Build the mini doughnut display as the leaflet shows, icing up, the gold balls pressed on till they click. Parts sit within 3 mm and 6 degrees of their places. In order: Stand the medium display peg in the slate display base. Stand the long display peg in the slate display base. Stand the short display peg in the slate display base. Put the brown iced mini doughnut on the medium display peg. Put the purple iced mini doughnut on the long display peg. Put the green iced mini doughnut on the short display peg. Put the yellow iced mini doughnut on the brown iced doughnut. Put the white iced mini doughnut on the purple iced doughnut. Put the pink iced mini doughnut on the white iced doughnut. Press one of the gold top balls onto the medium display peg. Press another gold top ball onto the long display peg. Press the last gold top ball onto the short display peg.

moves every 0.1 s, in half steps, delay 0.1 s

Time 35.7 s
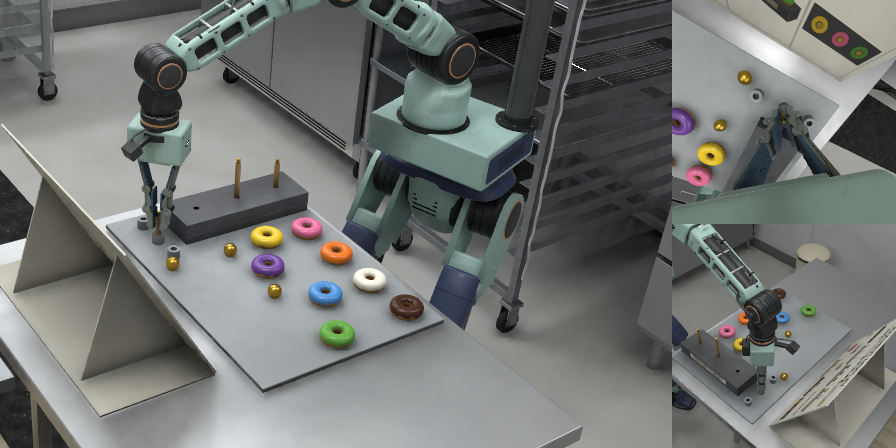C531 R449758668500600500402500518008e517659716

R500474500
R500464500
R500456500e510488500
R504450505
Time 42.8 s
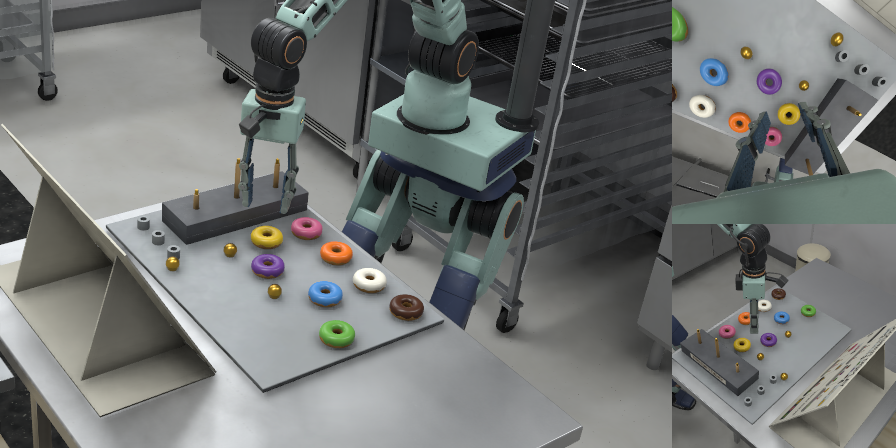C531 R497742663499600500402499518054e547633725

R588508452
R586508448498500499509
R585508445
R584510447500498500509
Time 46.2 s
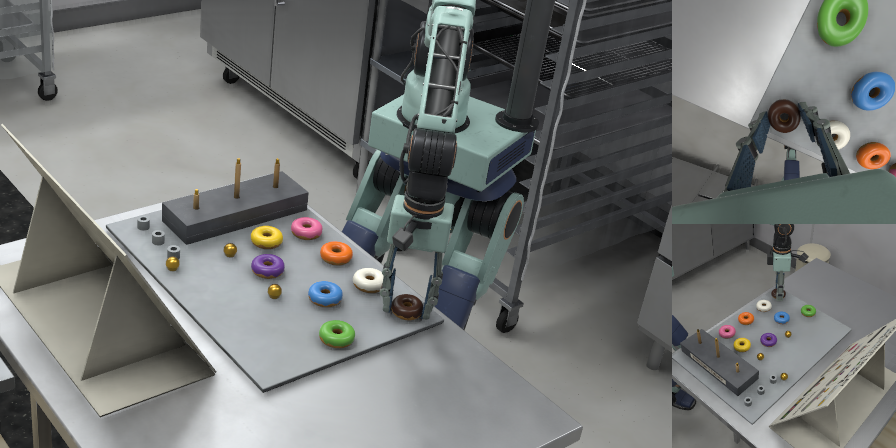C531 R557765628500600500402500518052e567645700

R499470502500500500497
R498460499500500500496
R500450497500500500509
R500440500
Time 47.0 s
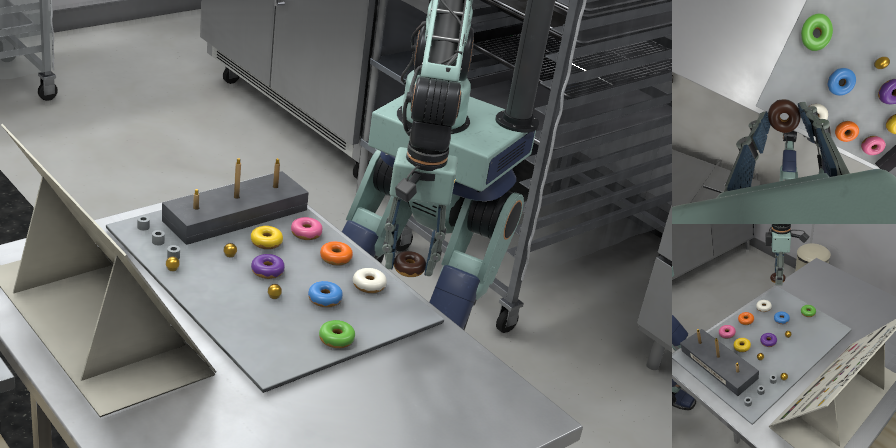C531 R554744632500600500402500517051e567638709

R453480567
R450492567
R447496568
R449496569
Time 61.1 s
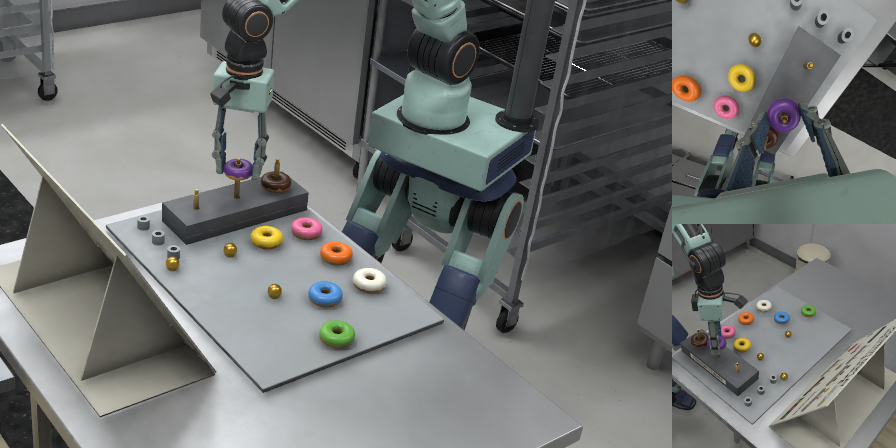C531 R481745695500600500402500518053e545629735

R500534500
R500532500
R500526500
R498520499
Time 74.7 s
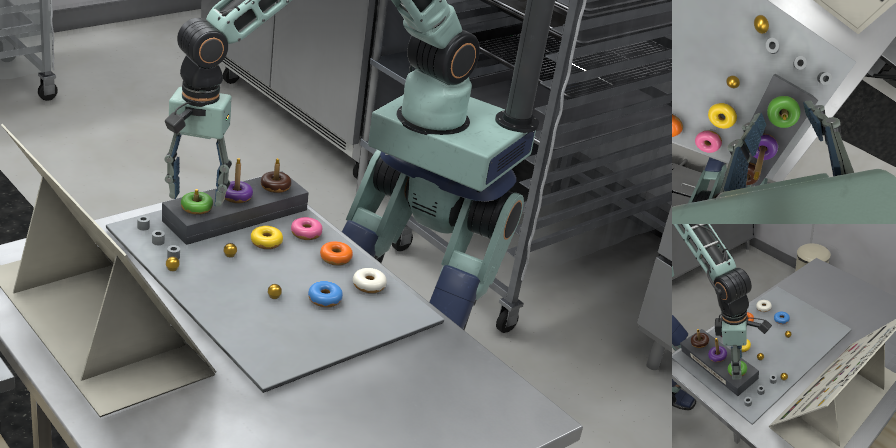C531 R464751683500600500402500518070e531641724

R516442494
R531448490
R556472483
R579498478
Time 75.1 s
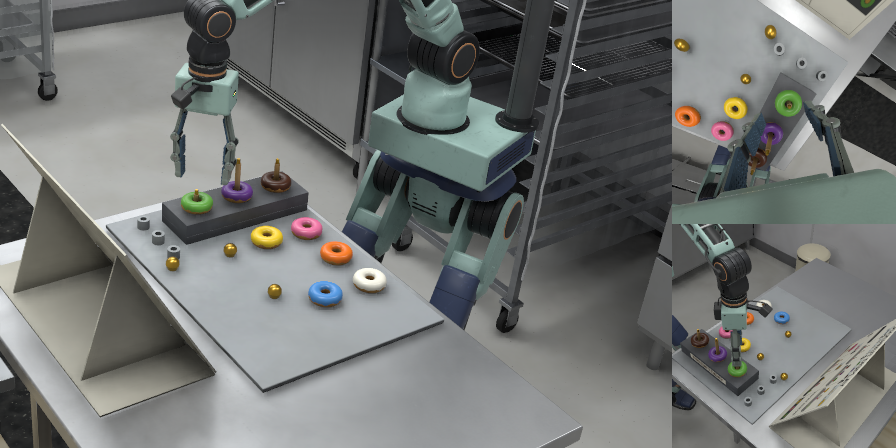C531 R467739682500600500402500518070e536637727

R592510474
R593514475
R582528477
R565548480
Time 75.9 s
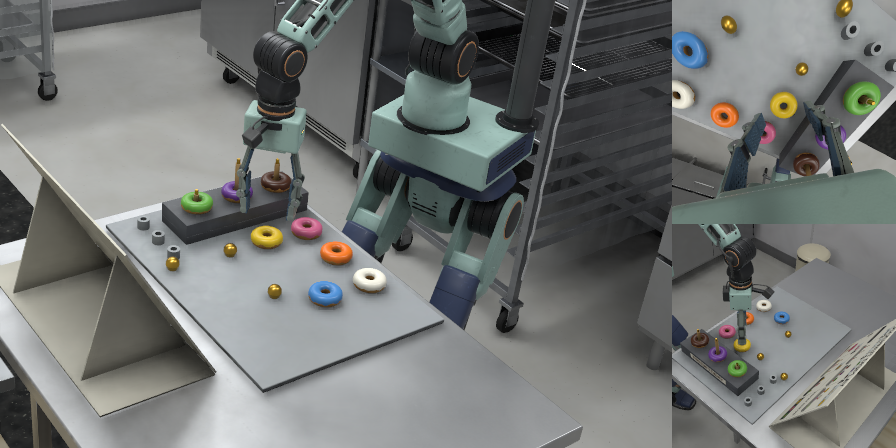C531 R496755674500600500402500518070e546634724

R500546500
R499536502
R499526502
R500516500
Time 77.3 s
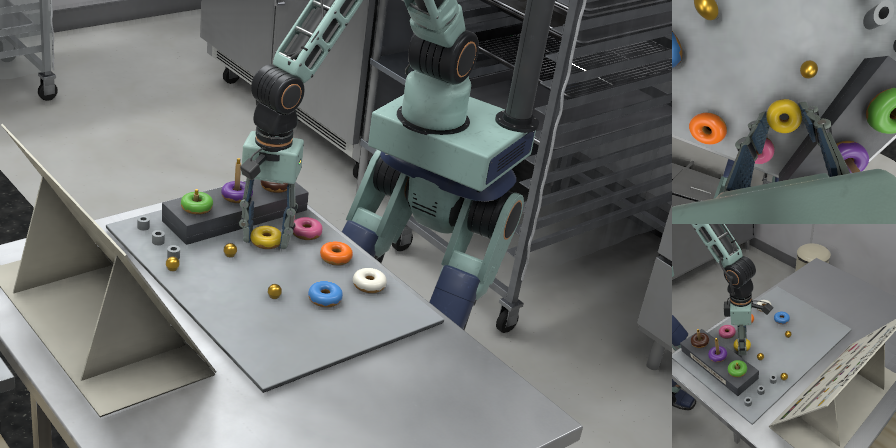C531 R496766674500600500402500518054e543637720

R500500500500500500497
hold
R500500500500500500490
hold
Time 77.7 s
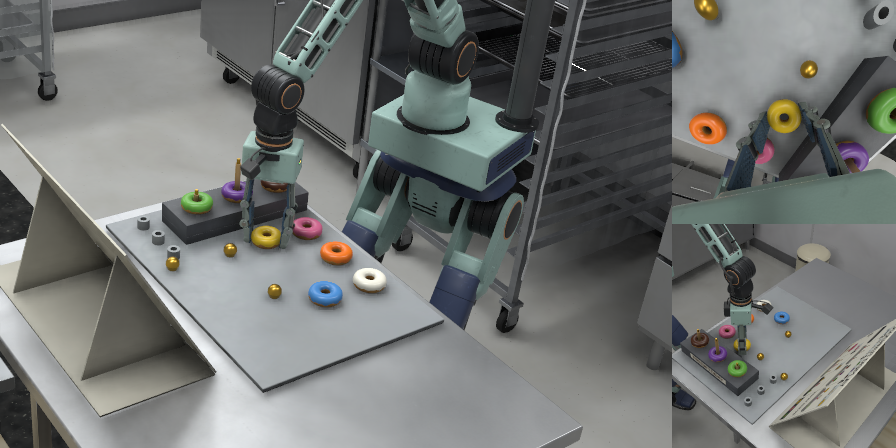C531 R496766674500600500402500518052e543637720

R500496500500500500504
R500490500
R500482500500500500505
R500474500
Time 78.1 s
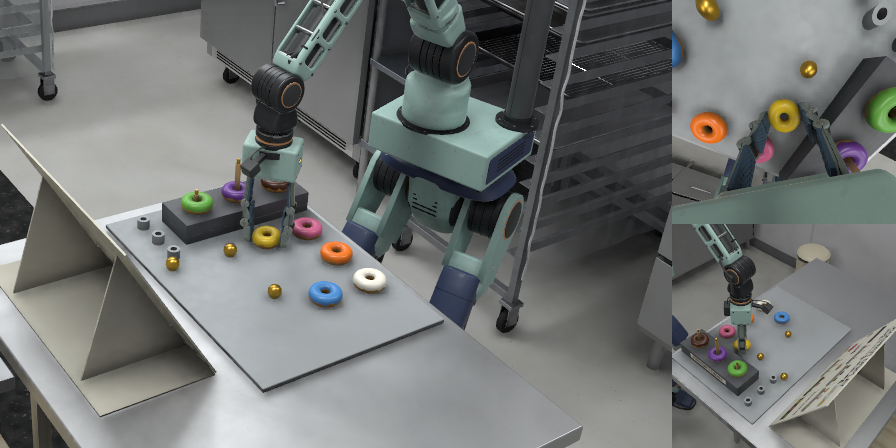C531 R496765674500600500402500518054e543637721

R500462500
R500454500
R500446500
R500438500
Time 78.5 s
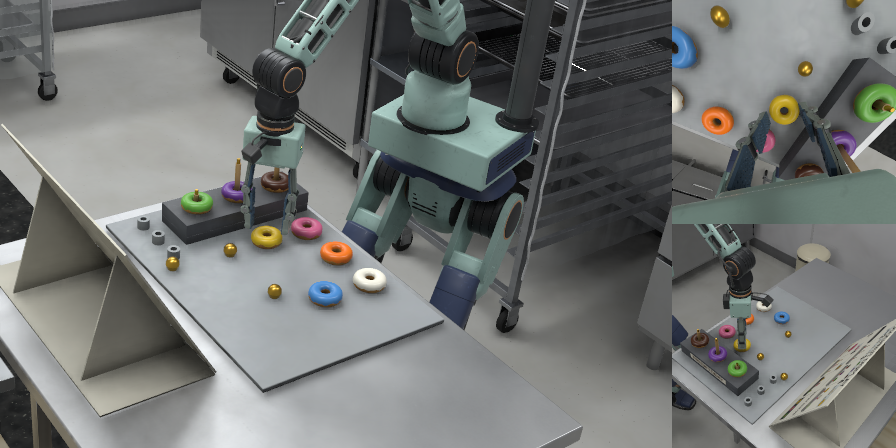C531 R496756674500600500402500518053e546633725

R500428503
R501422506
R501428520
R502442546
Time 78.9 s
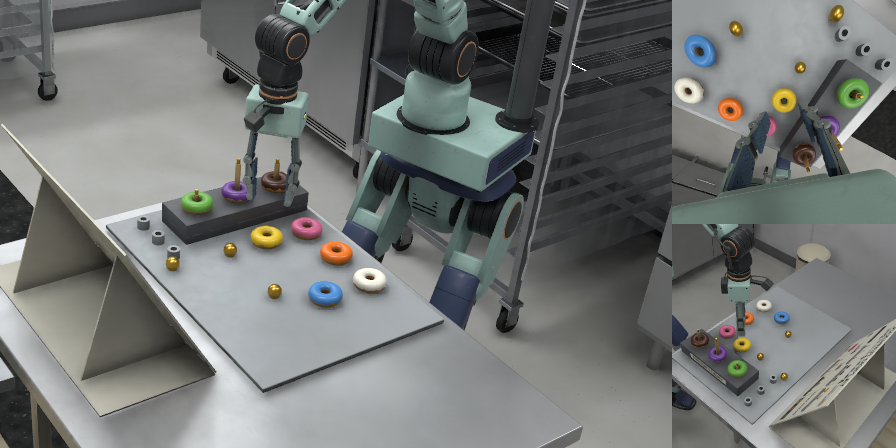C531 R496742675500600500402500518053e550629730

R503466568
R506488582
R504504581
R503506576
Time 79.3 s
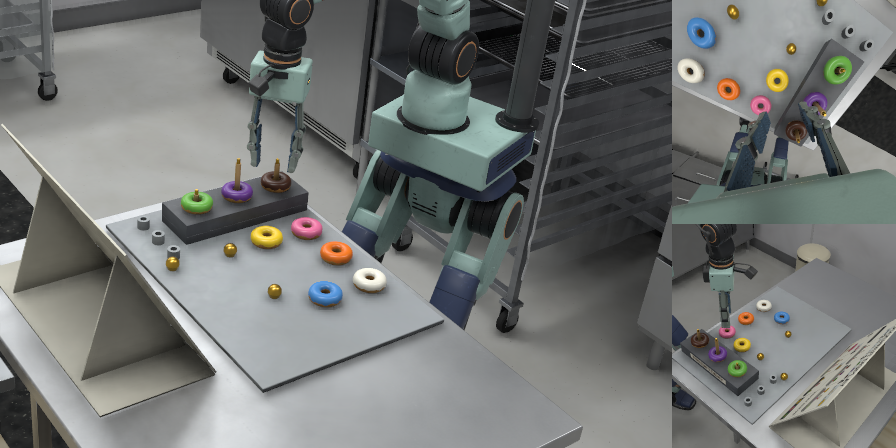C531 R497734688500600499402500518053e556624741

R503506568
R503506558
R502512546
R501520530
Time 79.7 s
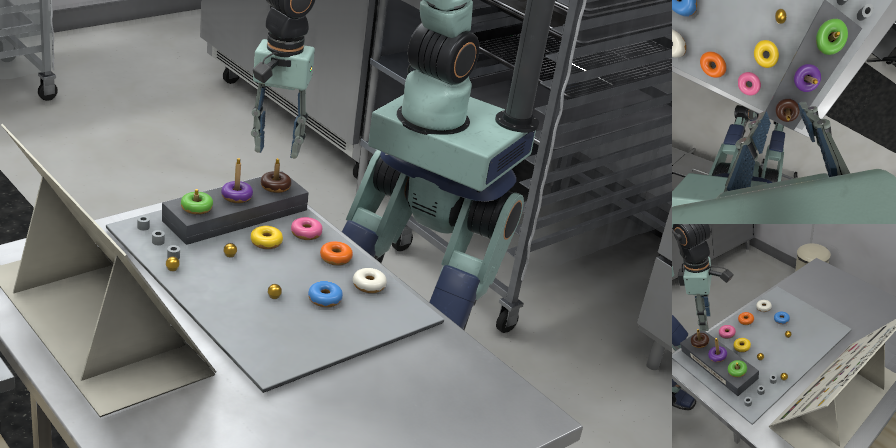C531 R498735703500600499402500517053e560622749

R501522516
R501518506
R502512501
hold
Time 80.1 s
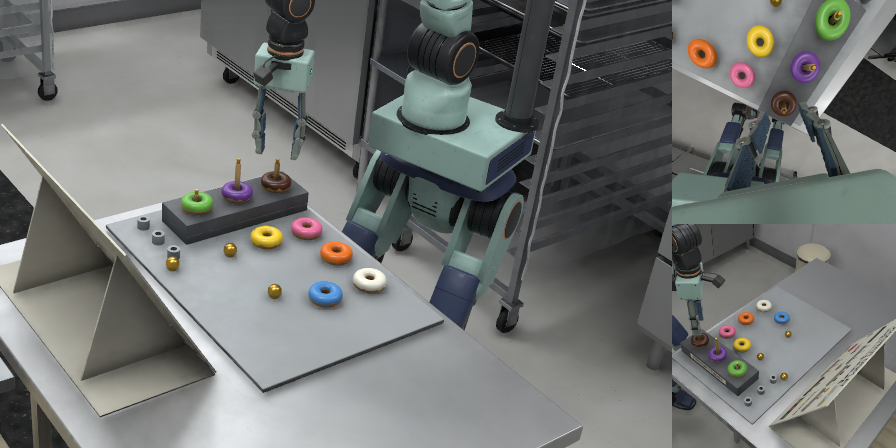C531 R498739707500600500402500518053e559622749

R500502500
R500502500
hold
hold
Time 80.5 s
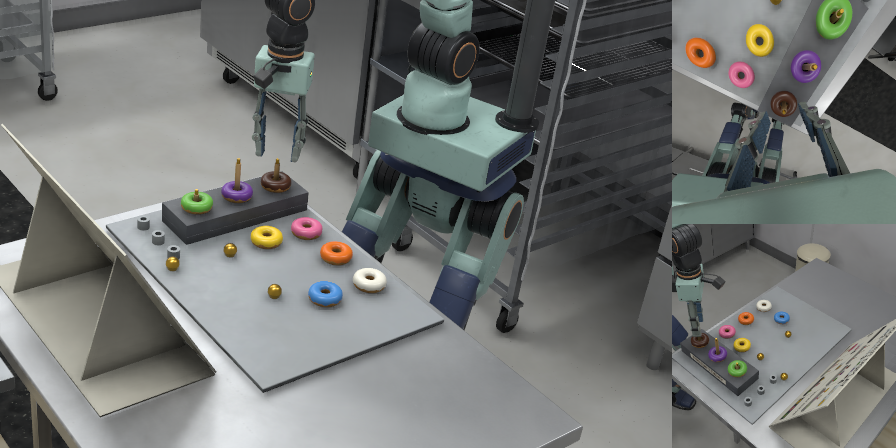C531 R498740707500600500402500518053e559622749

hold
R500502500
R500506500
R500510500
R500514500
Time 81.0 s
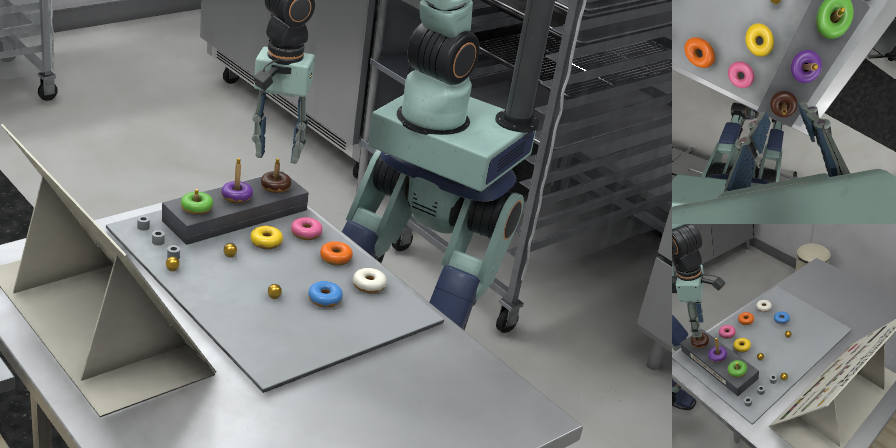C531 R498741707500600500402500518053e559622749

R502520501
R502524501
R500526500
R498524499
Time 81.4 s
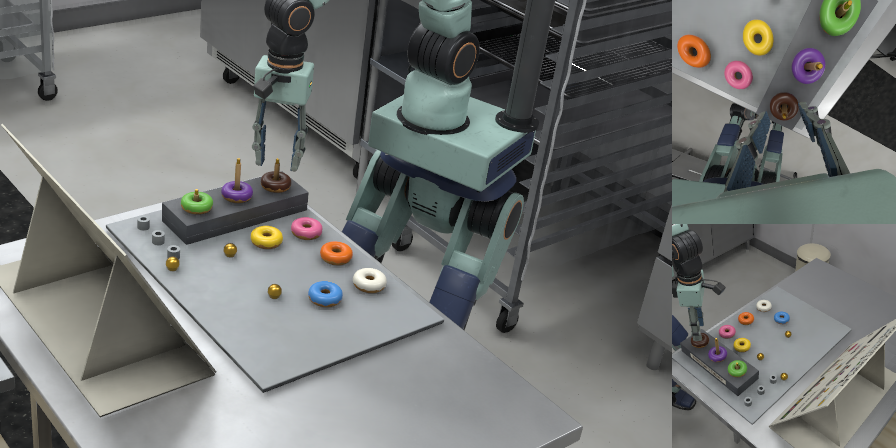C531 R498745707500600500402500518053e557623747

R498520499
R500516500
R500512500
R500508500
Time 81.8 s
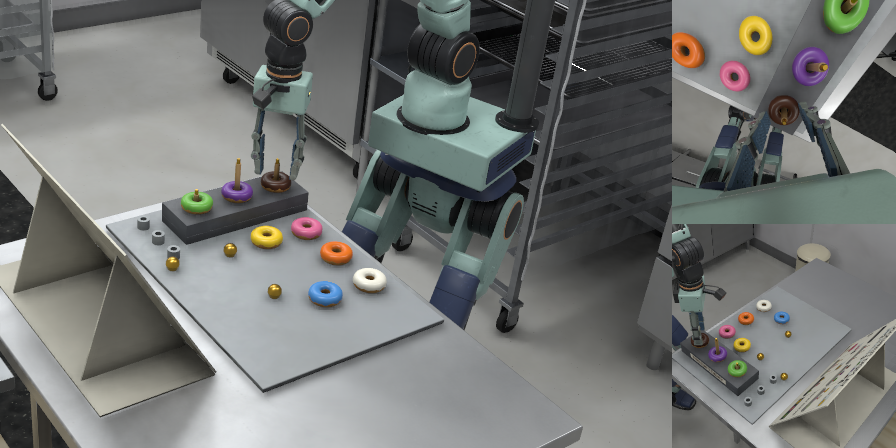C531 R498750707500600500402500517053e555624745

hold
hold
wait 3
R500494500
R500488500
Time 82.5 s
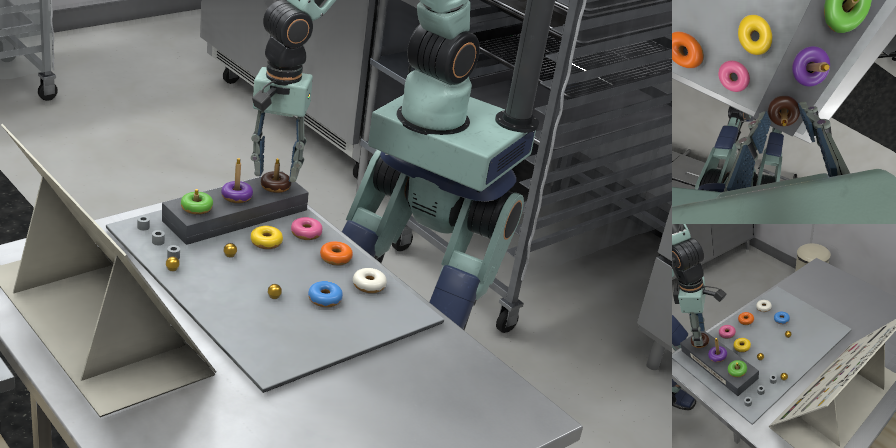C531 R498750707500600500402500518053e554624744

R500478500
R500470500
R500458500
R500446500500500500506
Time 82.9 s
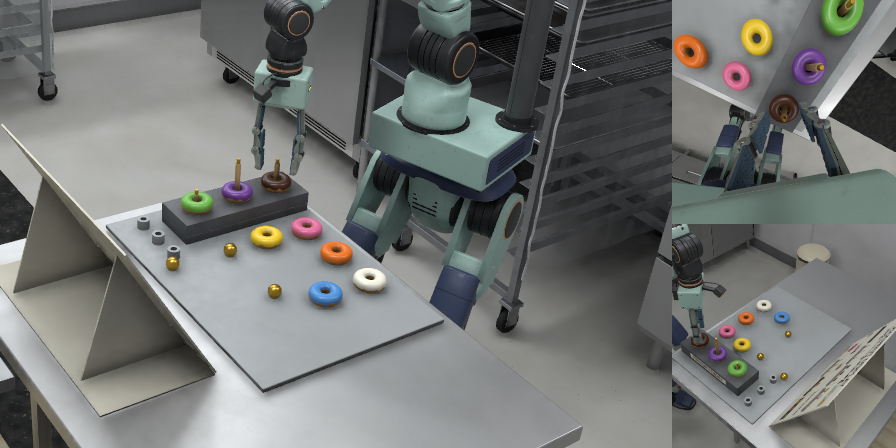C531 R498746707500600500402500518053e557623746

R501438491
R500438476501500498511
R496458446
R494482418500500500506
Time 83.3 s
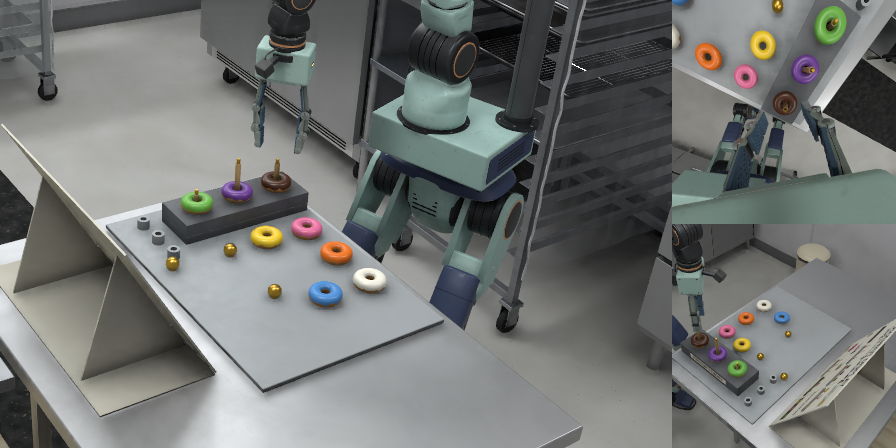C531 R498733705500600500402500518064e561621750

R495498403
R493504402
R492524411
R492546421e471528433
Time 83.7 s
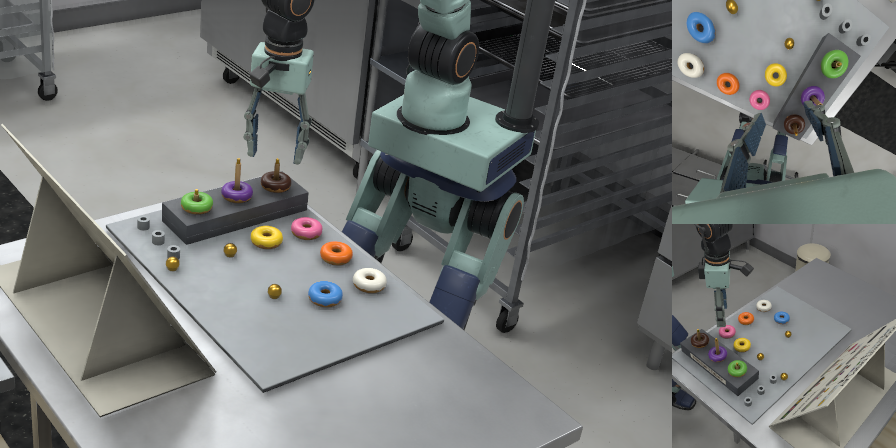C531 R497731683500600500402500518070e553626737

R495570452
R498586482
R498588499
R499578502
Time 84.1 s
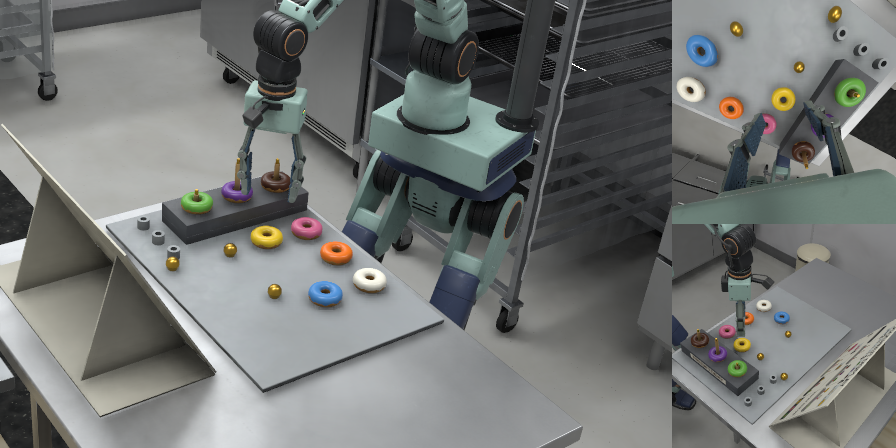C531 R496747674500600501402500518070e548632726

R502566501
R502556501
R500544500
R500534500
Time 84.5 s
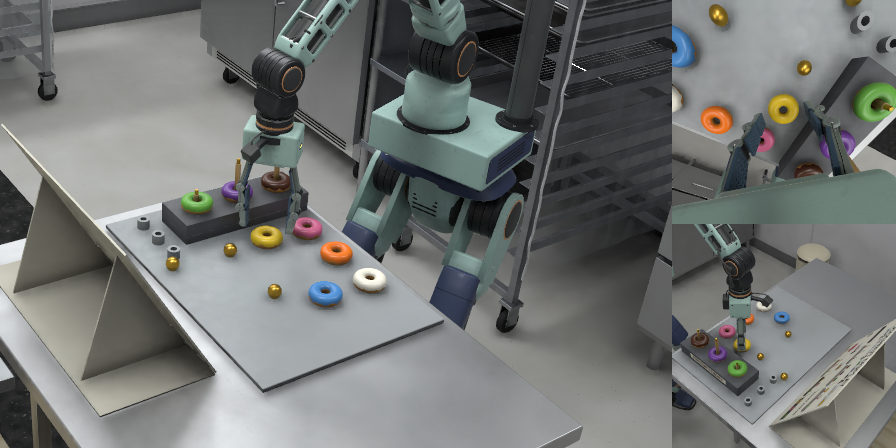C531 R496760675500600500402500518070e545635723

R503524500
R501516498
hold
R500502500
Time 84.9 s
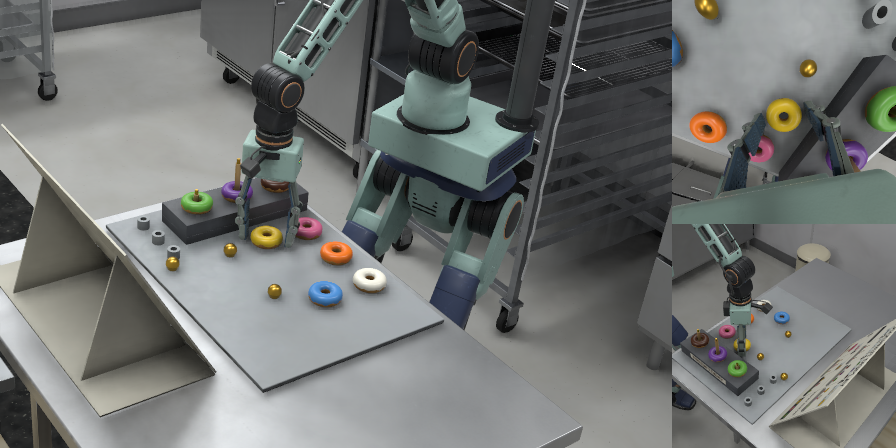C531 R496766674500600500402500518070e543637720

hold
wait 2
R500500500500500500480
hold
hold
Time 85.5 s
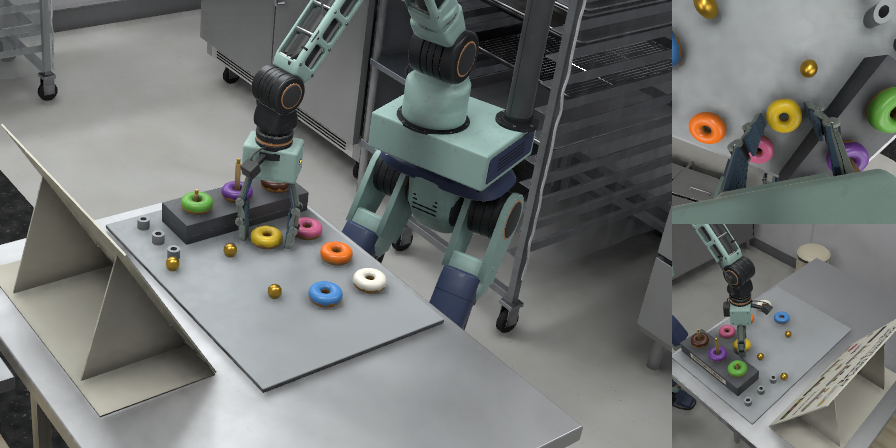C531 R496766674500600500402500518070e543637720

hold
hold
hold
hold
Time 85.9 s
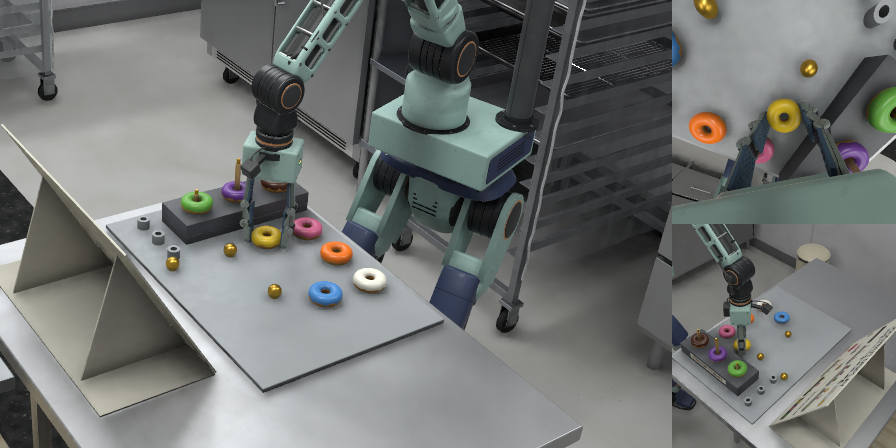C531 R496766674500600500402500518052e543637720

hold
hold
hold
R500494500
R500488500
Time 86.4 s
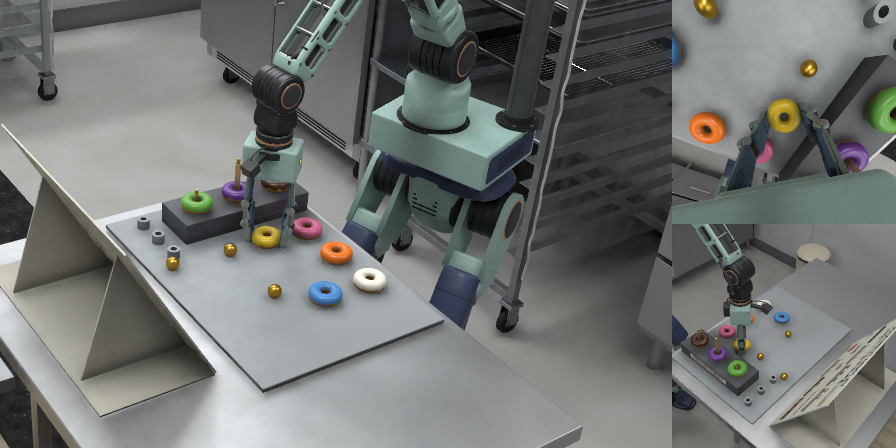C531 R496766674500600500402500518050e543637720

R498480499
R500470500
R500458500
R502448501
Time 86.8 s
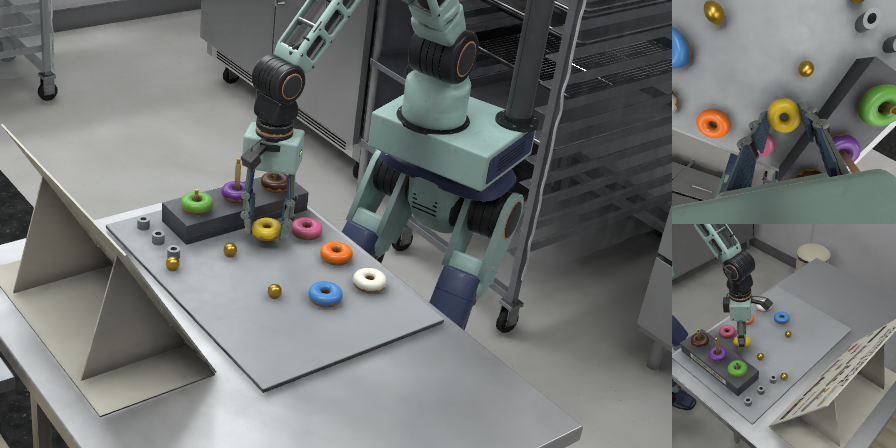C531 R496760674500600500402500518050e544635722

R500438500
R500432500
R500426503
R503424507
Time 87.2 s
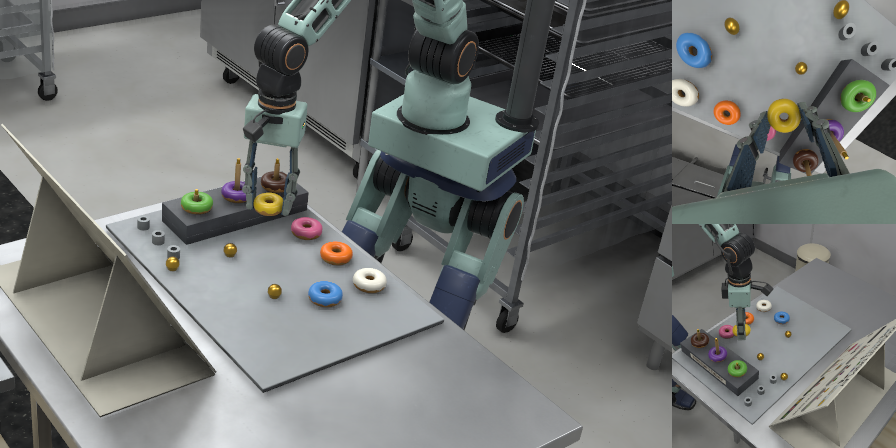C531 R496747674500600500402500518050e548631727

R504434530
R505450555
R504474574
R504494581501500498500
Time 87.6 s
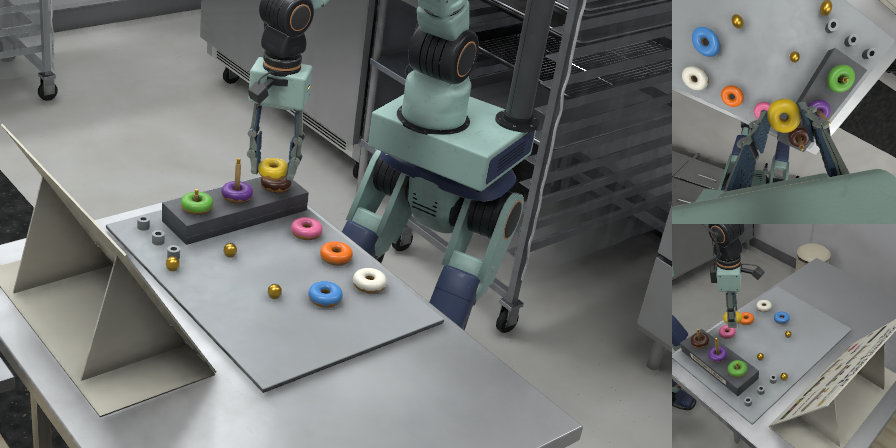C531 R497733685499600499402500518050e555625739

R502504580
R504504574
R503506566
R502510556
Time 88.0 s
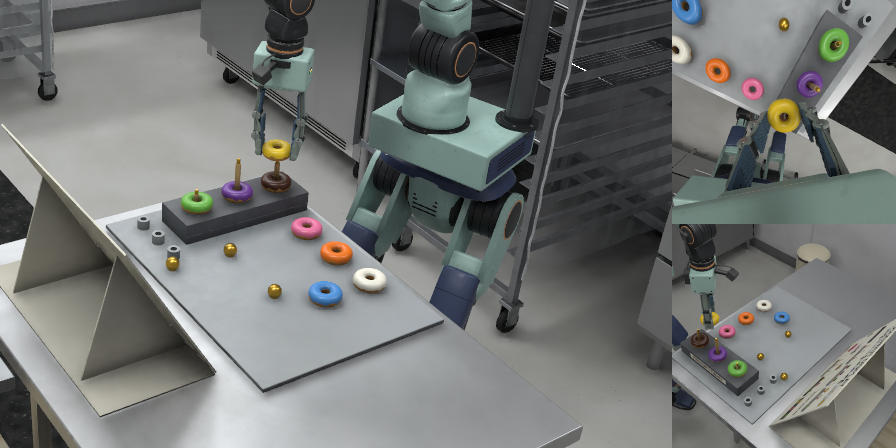C531 R498734699500600499402500518050e558622746

R502518538
R502524521
R500522510
R499516504
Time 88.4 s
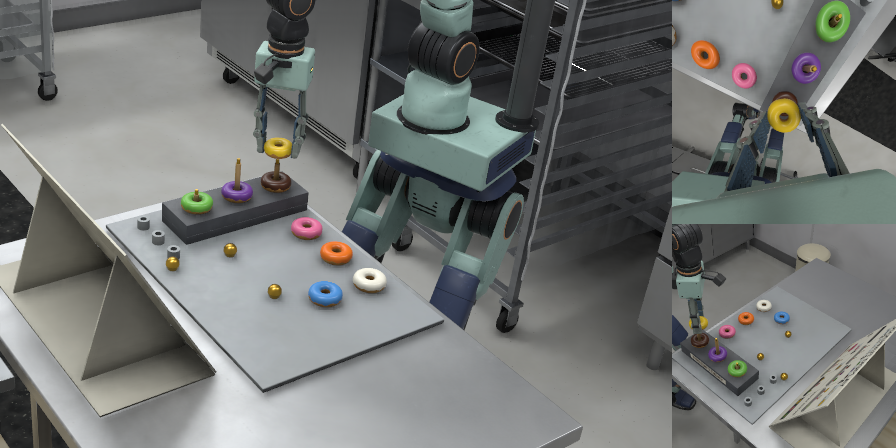C531 R498738707500600500402500518050e560622749

R500508500
R500504500
hold
hold
R500500500
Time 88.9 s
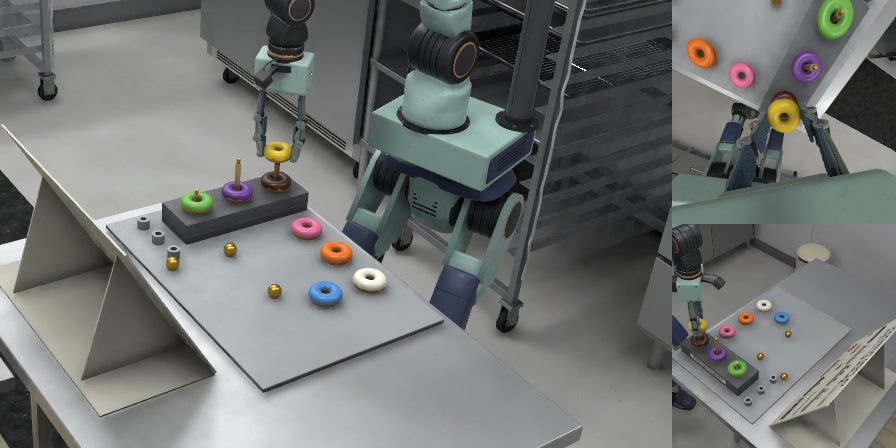C531 R498740707500600500402500518050e559622748

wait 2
R500502500
R499506502
R500512503
R500514503
R499518502
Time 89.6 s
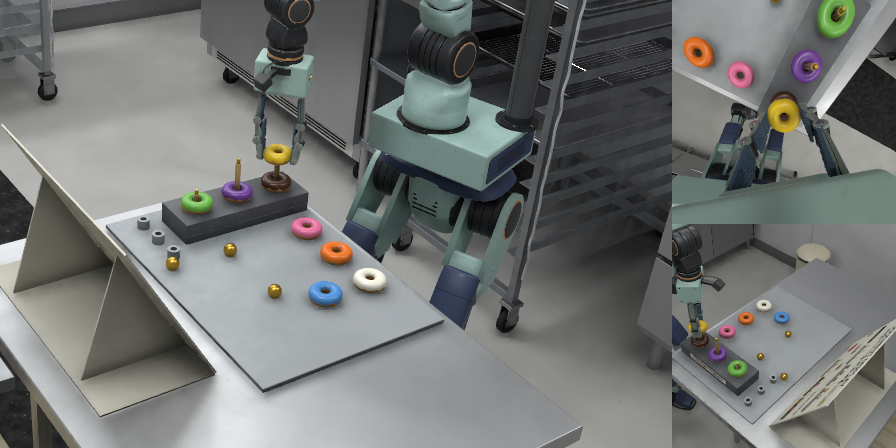C531 R498742707500600500402500518050e558622748

R499522502
R500524500
R503524500
R501520498
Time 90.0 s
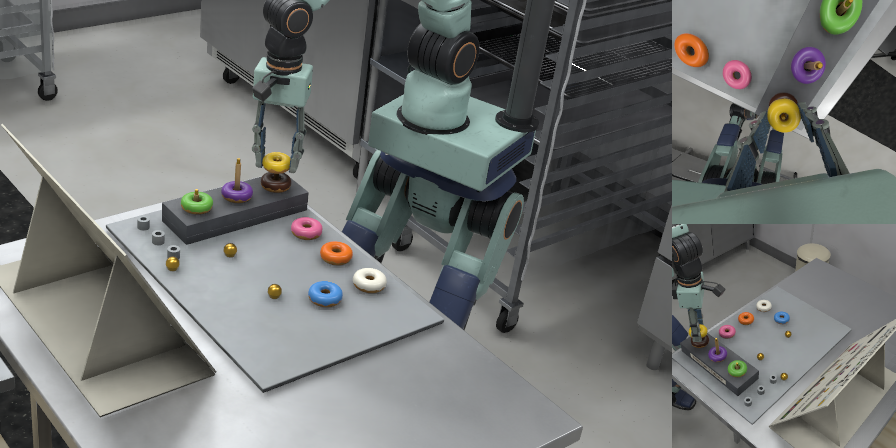C531 R498747708500600500402500518050e556623746

R502516501
R502512501
R500508500
hold
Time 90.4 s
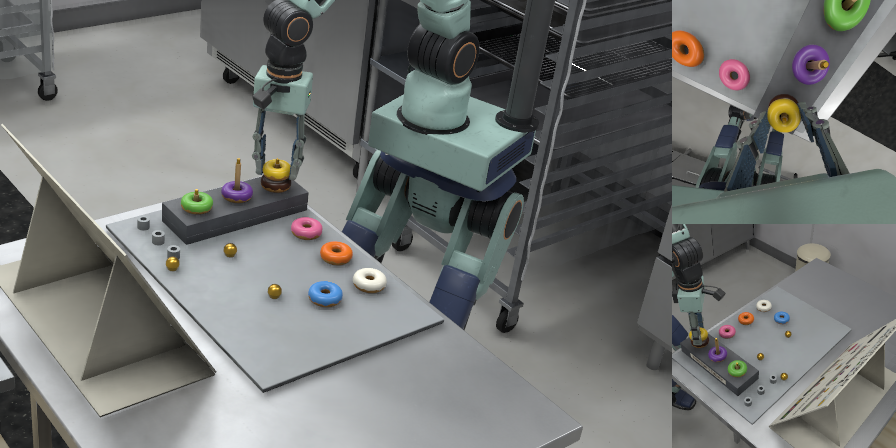C531 R498750708500600500402500518050e555623744

hold
R501500498
hold
R500500500
hold
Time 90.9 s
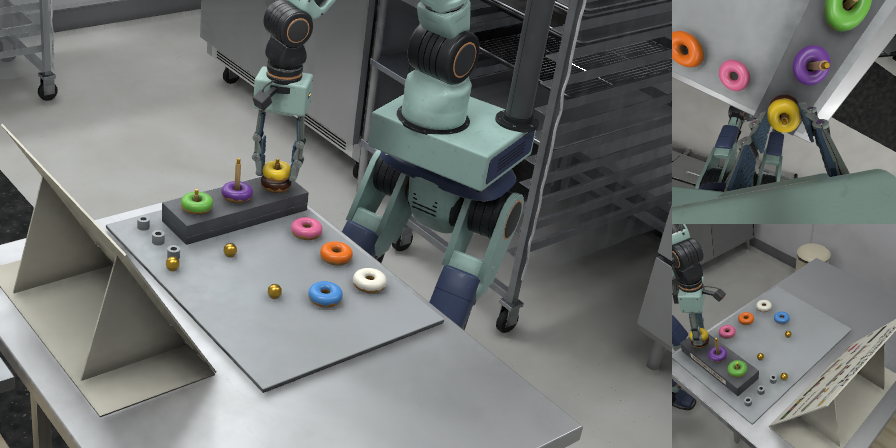C531 R498750708500600500402500518050e555624744

hold
hold
R500500500500500500522
hold
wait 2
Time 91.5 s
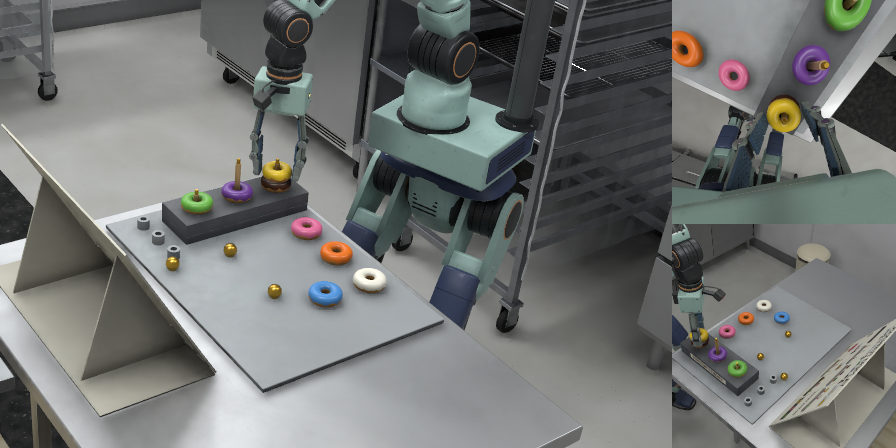C531 R498750708500600500402500518066e555624744

hold
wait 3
R500494500
R500488500
R500478500
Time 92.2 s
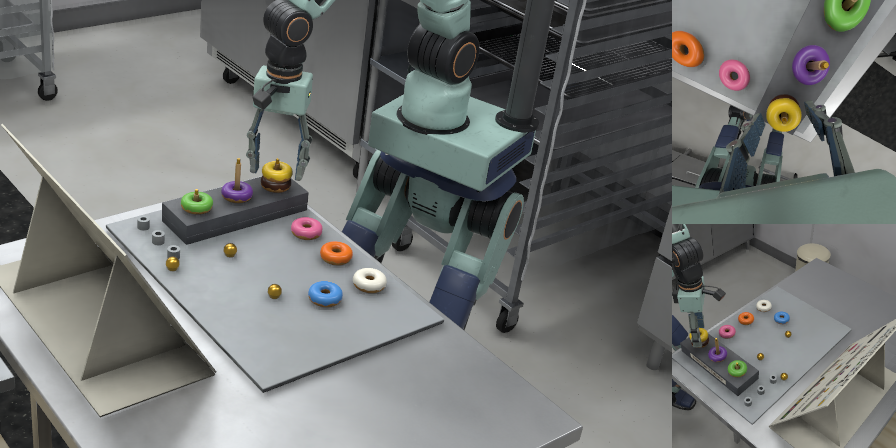C531 R498749708500600500402500518072e555624744

R500470500
R500462500
R501456498
R508452489
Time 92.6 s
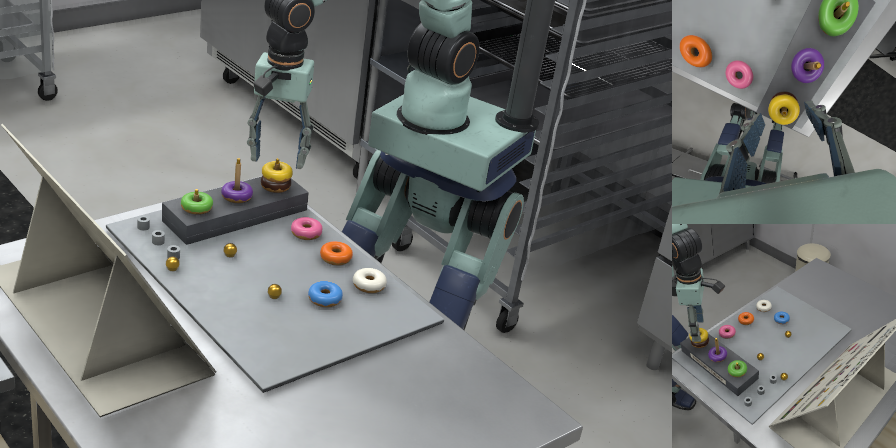C531 R498742708500600500402500518072e558622747

R518456474
R534478455
R547500437
R552512426
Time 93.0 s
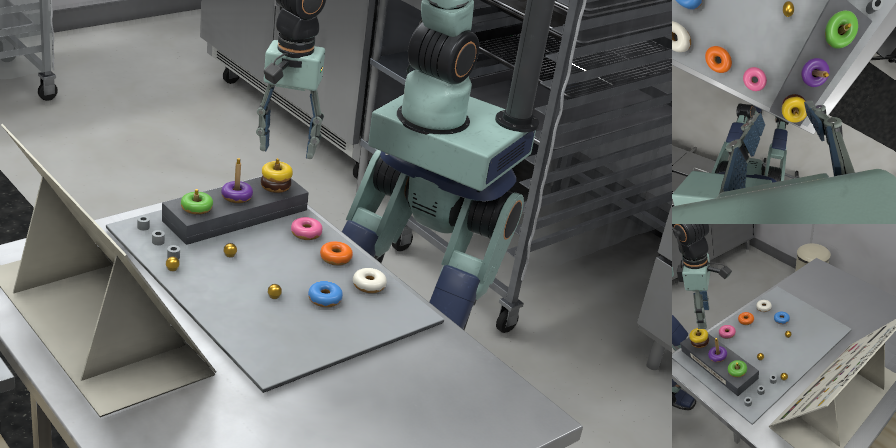C531 R504735700500600500402500518072e562621750

R553514422
R550514425
R547516426
R551516424
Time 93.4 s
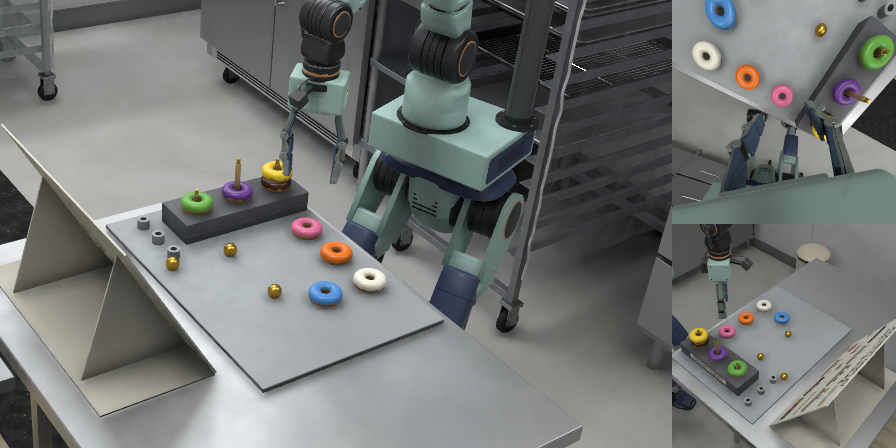C531 R515738684500600501402500518072e561622744

R553516422
R554518423
R556518424
R556516424
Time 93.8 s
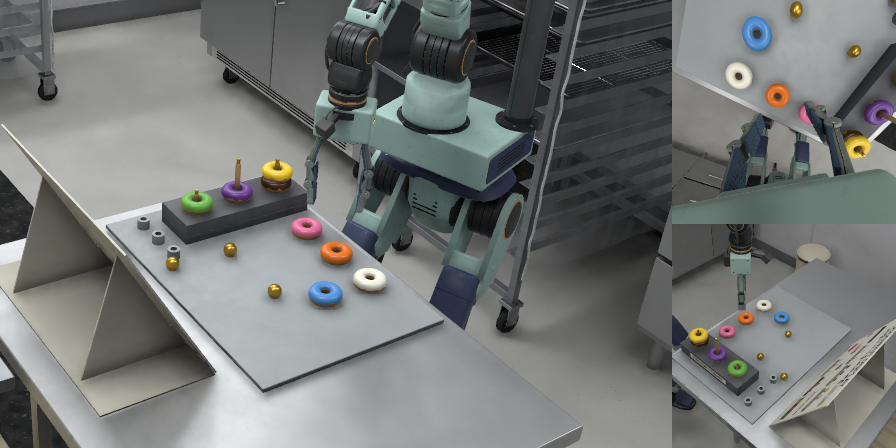C531 R526742667500600501402500518072e561625734

R555516426
R548524431
R544536438
R532550454
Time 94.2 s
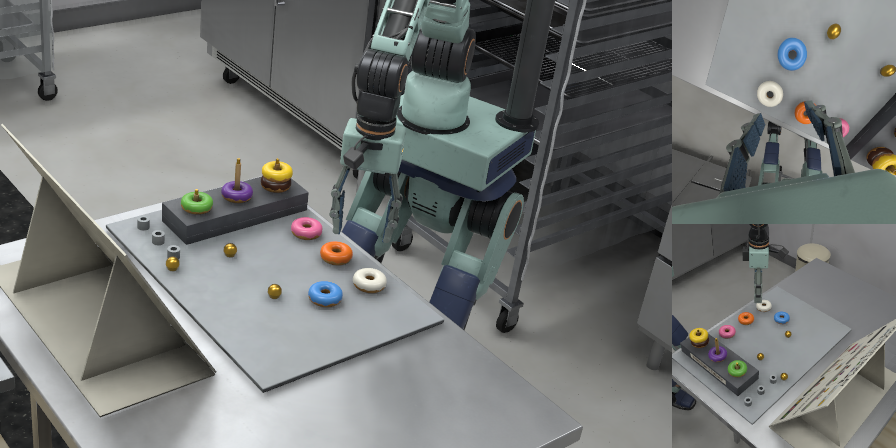C531 R538747652500600501402500518072e561630724

R522558472
R510556490e503520468
R502552497
R500542500
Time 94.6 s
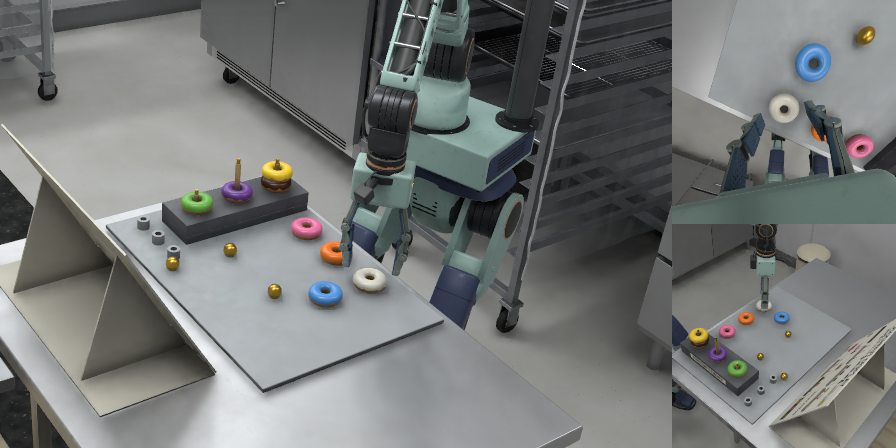C531 R542760646500600501402500518072e561636713

R499534502
R500522500
R500516500
R500508500
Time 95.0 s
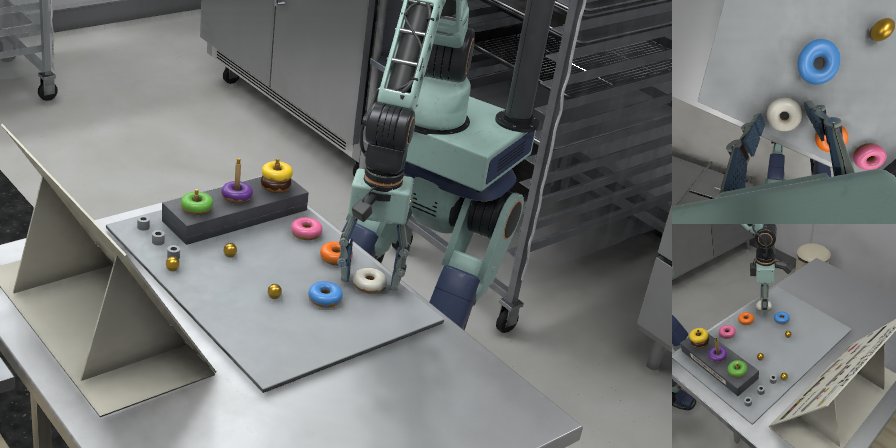C531 R542766646500600500402500518072e560638710

hold
hold
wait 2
R500500500500500500478
hold
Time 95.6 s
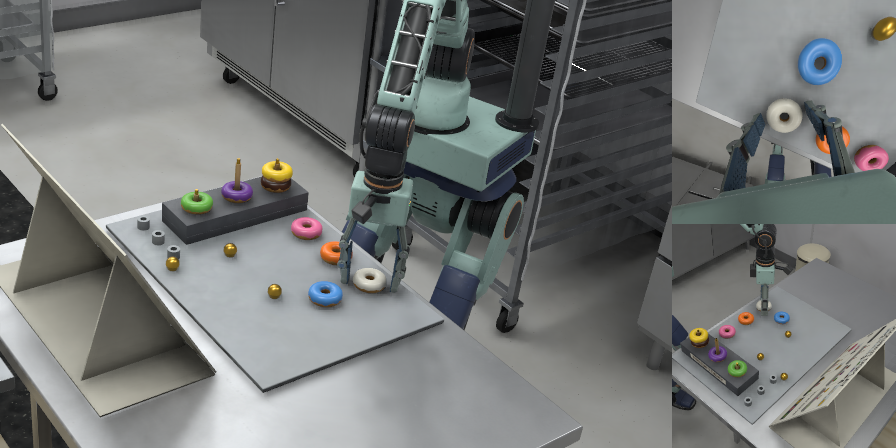C531 R542766646500600500402500518072e560638710

hold
hold
hold
hold
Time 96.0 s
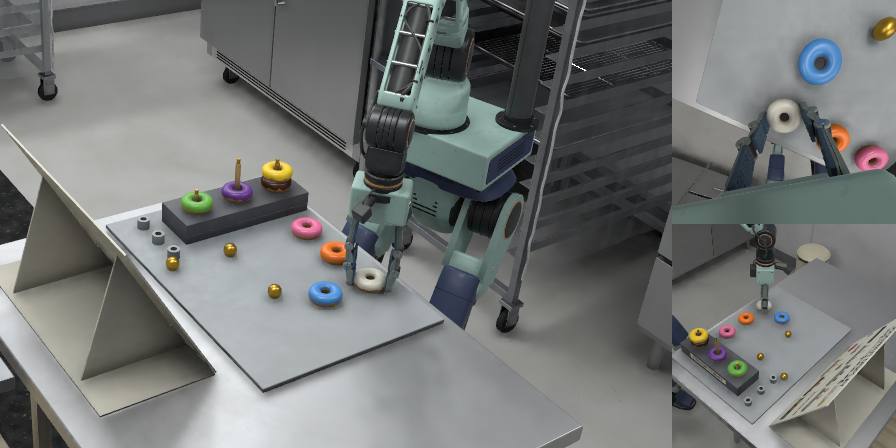C531 R542766646500600500402500518052e560638710

hold
hold
R500500500500500500497
R500500500500500500496
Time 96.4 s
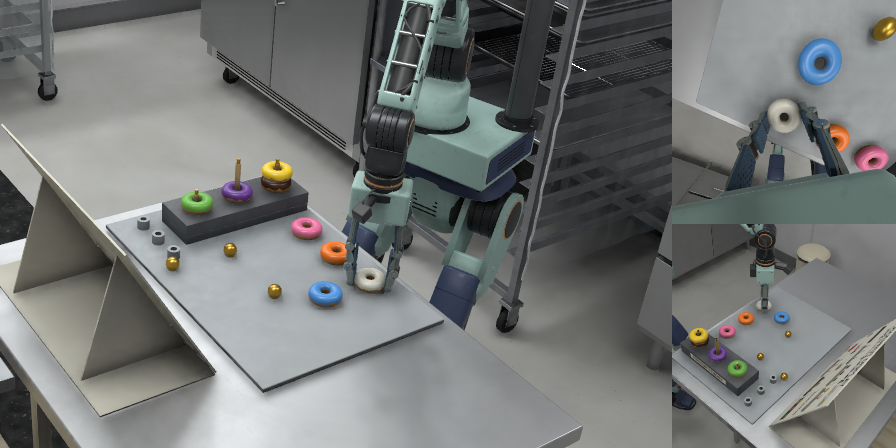C531 R542766646500600500402500518051e560638710

R500500500500500500509
hold
hold
hold
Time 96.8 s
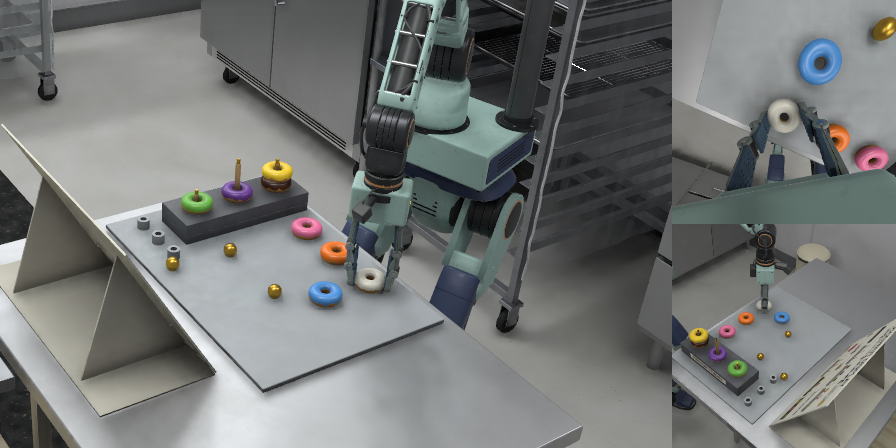C531 R542766646500600500402500518050e560638710

hold
R500494500
R500486500
R500476500
R500470500
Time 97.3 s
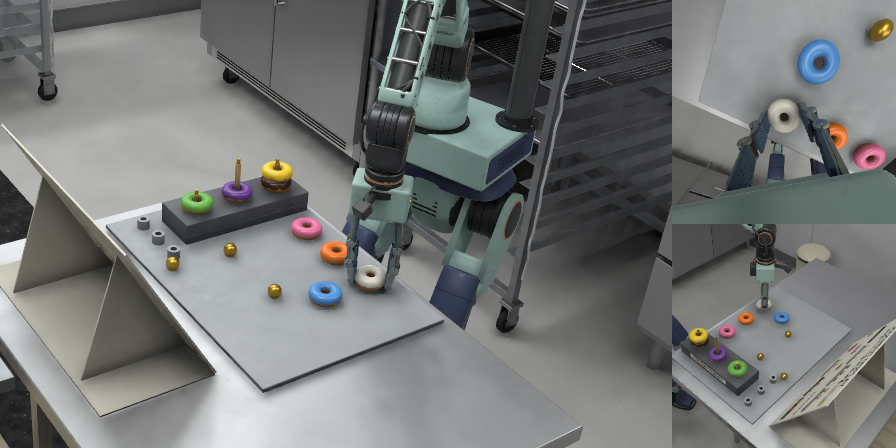C531 R542764646500600500402500518050e561638711

R502458501
R501448498
R501440498
R497434500
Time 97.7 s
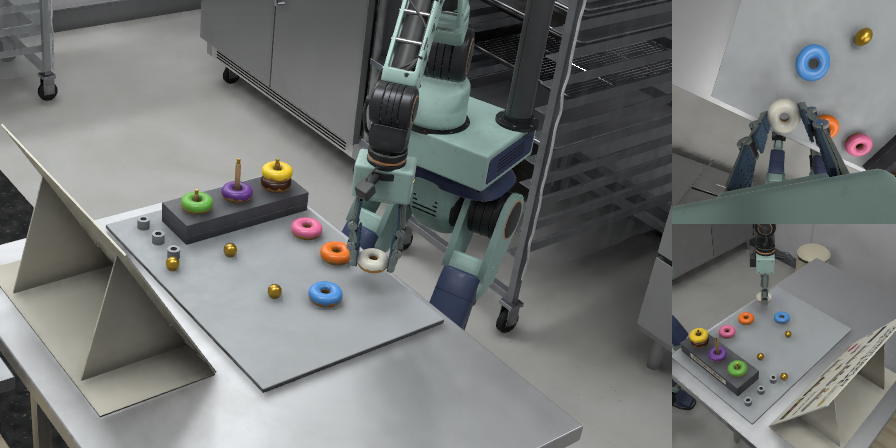C531 R542752646500600500402500518050e562633717

R485430511
R469430522
R452450537
R441472549
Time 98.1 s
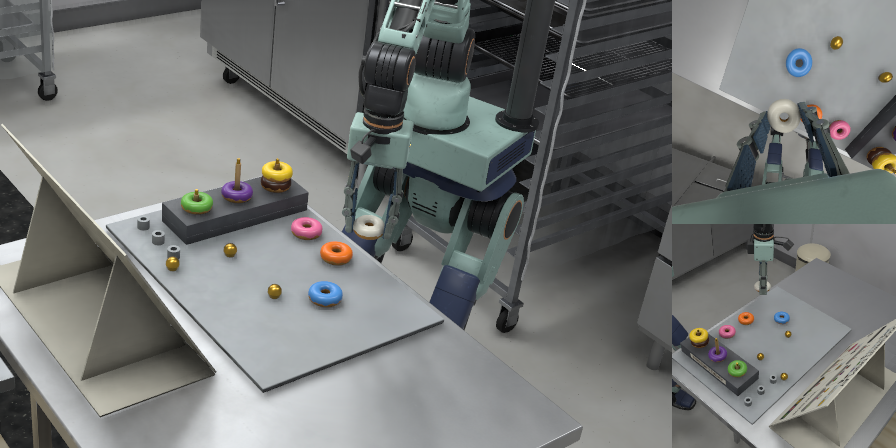C531 R537739650500600499402500518050e563630723

R435488554
R432490555
R432490555
R432488555
